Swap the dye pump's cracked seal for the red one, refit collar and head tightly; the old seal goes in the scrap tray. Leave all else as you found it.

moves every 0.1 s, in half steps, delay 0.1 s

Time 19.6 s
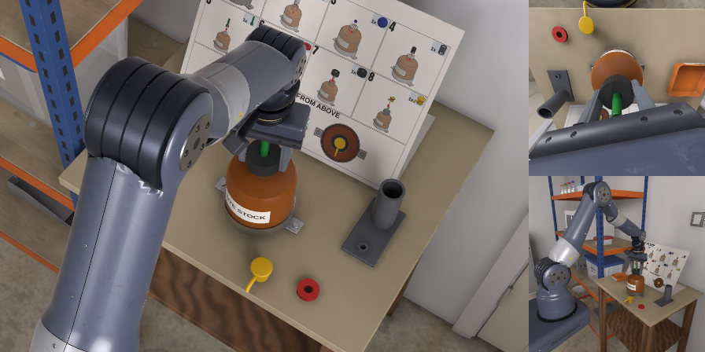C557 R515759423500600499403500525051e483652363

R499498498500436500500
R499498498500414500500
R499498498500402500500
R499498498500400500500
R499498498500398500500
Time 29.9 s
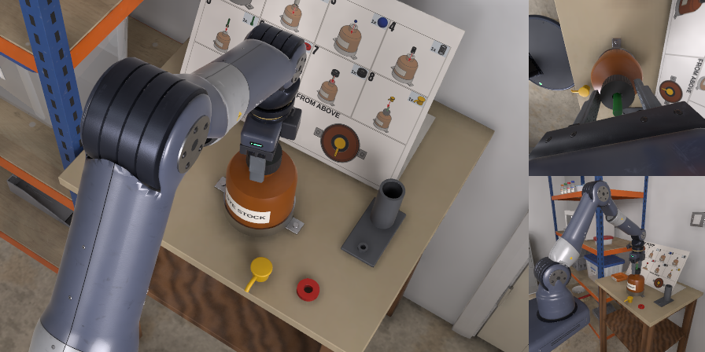C557 R515758423500600500547500588061e483651362

R499498498500610500500
R499498498501608502500
R500500500501610502500
R502500499500608500500
R500500497500606500500
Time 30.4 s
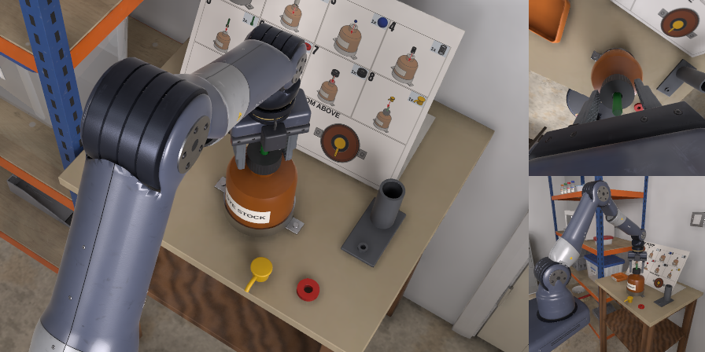C557 R515758423500600500600500504061e483651362

R499498498501608502500
R499498498501610502500
R502498499500610500500
R502498499500604500500
R499498498500588500500
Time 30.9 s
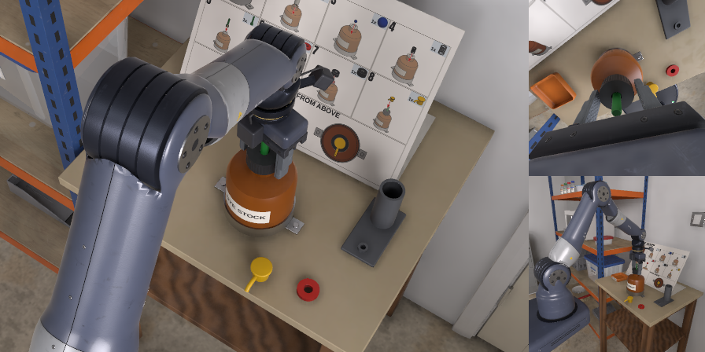C557 R515758423500600500556500417061e483651362

R499500498502562499479
hold
R500498497501496502500
R500498497500464500500
R502498499500438500500
